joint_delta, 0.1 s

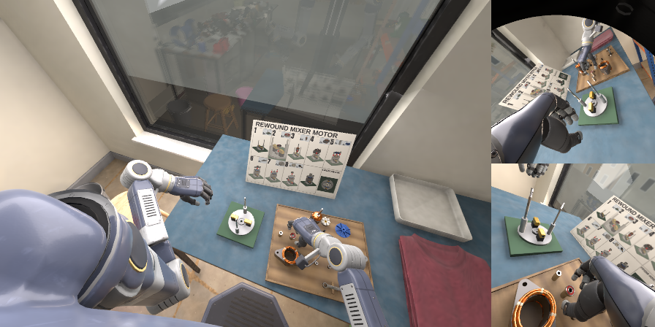R joints -56 -15 36 99 32 -47 -28, 385 -63 54, 4 14 -99, 77 63 12, 26, tips 15 20 124, 15 77 126, 6 44 74, -10 40 66, -21 39 59. L joints 48 8 -2 99 52 -114 -89, 350 286 154, 10 -18 -98, -46 87 -21, 19, tips 15 -30 125, 21 -64 125, 4 -65 126, -12 -65 122, -28 -67 109. Torso joints 709. Base. Camera 104 27 765, 60 22 -77, 34 -94 0

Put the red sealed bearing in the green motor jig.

R500499498492504509495498t500501500i500495500m500500499r500500499l500500500 Lt500500500i500500500m500500501r500500500l500500500 B500500500
